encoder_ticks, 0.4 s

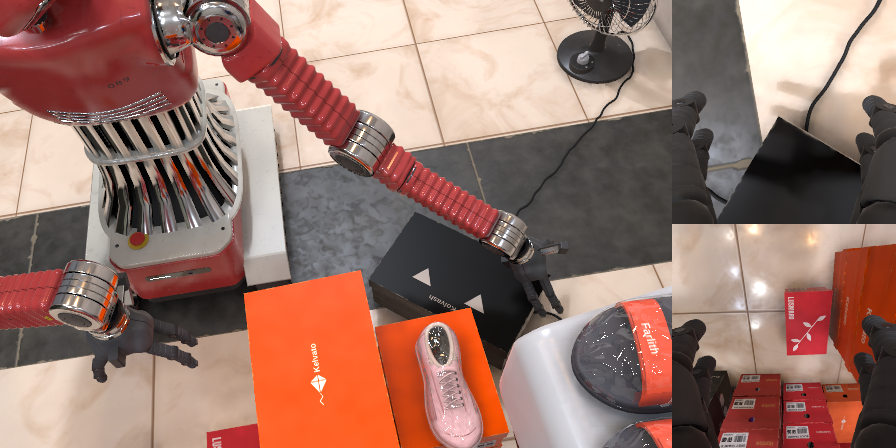R joints 91 7 -63 95 57 -112 -16, 580 33 454, 0 0 -100, 0 100 0, 126, tips 18 -74 147, 18 74 147, -18 74 147, -18 -74 147. L joints 43 30 44 37 -5 -41 124, 394 803 114, 5 50 -86, 98 -20 -5, 126, tips 18 74 147, 18 -73 147, -18 -74 147, -18 77 145. Torso joints 5. Camera 1010 385 1432, -54 -1 -84, 13 99 -10
3087,2124,1334,3127,2697,774,1862,126,18,-74,147,18,74,147,-18,74,147,-18,-74,147,2539,2394,2552,2468,1991,1585,3454,126,18,74,147,18,-73,147,-18,-74,147,-18,77,145,5

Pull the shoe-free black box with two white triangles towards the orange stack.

3088,2123,1334,3126,2697,773,1862,126,18,-74,147,18,74,147,-18,74,147,-18,-74,147,2514,2379,2555,2498,2009,1562,3427,126,18,74,147,18,-74,147,-18,-74,146,-18,63,150,5
